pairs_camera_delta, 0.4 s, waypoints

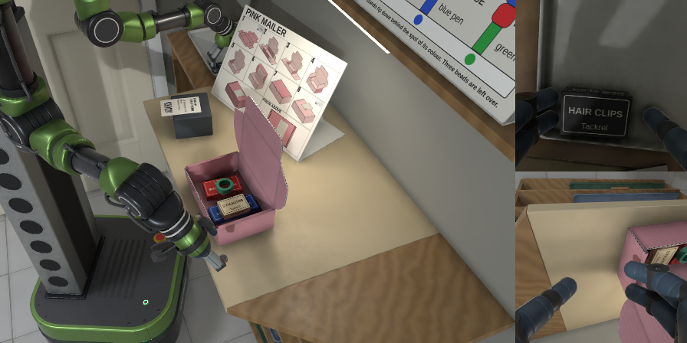R -89 154 1022, 31 31 90, -52 -74 43, 43, tips 0 -31 145, 12 29 146, -12 29 146. L -104 -373 1706, -7 61 79, 91 -29 30, 77, tips 0 48 145, 12 -47 147, -12 -47 146. Base. Camera 961, 1 -71 -70

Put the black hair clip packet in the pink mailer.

R: position x=+0 y=+0 z=+0 grip=-1 thumb thumb_x=+0 thumb_y=+1 thumb_z=-1 index index_x=+0 index_y=-1 index_z=-1 middle middle_x=+0 middle_y=+0 middle_z=+0 | L: position x=+0 y=+0 z=+0 rotation rx=+0.0 ry=+0.1 rz=+0.0 grip=-24 thumb thumb_x=+0 thumb_y=-14 thumb_z=+0 index index_x=+0 index_y=+12 index_z=+0 middle middle_x=+0 middle_y=+12 middle_z=+0 | base forward=+0 left=+0 turn_left=+0.0
